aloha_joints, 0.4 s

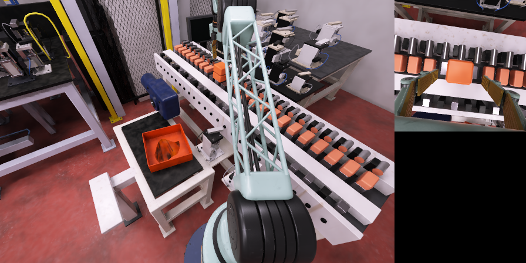R joints 34 64 40 -9 71 -120, 919 -653 1020, -1 -18 -98, -100 2 1, 140. Torso joints 155. Base. Camera 44 166 1582, 54 -38 -75, -57 -82 0
[0.587, 1.122, 0.696, -0.162, 1.238, -2.088, 0.79, 0.155, 0.000, 0.000, 0.000]

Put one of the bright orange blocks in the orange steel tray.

[0.597, 1.178, 0.700, -0.164, 1.171, -2.094, 0.80, 0.155, 0.000, 0.000, -0.001]
